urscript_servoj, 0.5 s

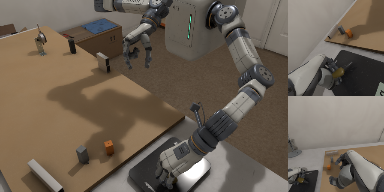R joints 98 11 -83 116 -138 95 -43, 442 113 243, 36 55 -75, 90 -41 13, 25, tips 15 19 124, 15 75 125, 7 43 74, -10 40 66, -21 39 59. L joints 50 53 -36 61 83 -63 -37, 549 364 29, 2 -3 -100, -88 47 -3, 22, tips 15 -29 125, 20 -66 125, 4 -65 125, -13 -62 121, -28 -63 109. Torso joints 456. Camera 865 601 641, -52 -57 -63, -73 68 -1
servoj([1.7043, 0.1902, -1.4419, 2.0233, -2.4114, 1.6567, -0.7542]) # right
rq_move(189) # right
set_thumb([0.015, 0.019, 0.124]) # right
set_index([0.015, 0.075, 0.125]) # right
set_middle([0.007, 0.043, 0.074]) # right
set_ring([-0.010, 0.040, 0.066]) # right
set_little([-0.021, 0.039, 0.059]) # right
servoj([0.8718, 0.9285, -0.6264, 1.0695, 1.4531, -1.1051, -0.6411]) # left
rq_move(198) # left
set_thumb([0.015, -0.029, 0.125]) # left
set_index([0.020, -0.066, 0.125]) # left
set_middle([0.004, -0.065, 0.125]) # left
set_ring([-0.013, -0.062, 0.121]) # left
set_little([-0.028, -0.063, 0.109]) # left
set_torso([0.456])

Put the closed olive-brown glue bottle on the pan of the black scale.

set_ring([-0.010, 0.040, 0.065]) # right
servoj([0.8631, 0.9239, -0.6251, 1.0626, 1.4542, -1.0953, -0.6491]) # left
rq_move(237) # left
set_thumb([0.013, -0.050, 0.118]) # left
set_index([0.020, -0.055, 0.121]) # left
set_middle([0.004, -0.059, 0.123]) # left
set_ring([-0.012, -0.059, 0.120]) # left
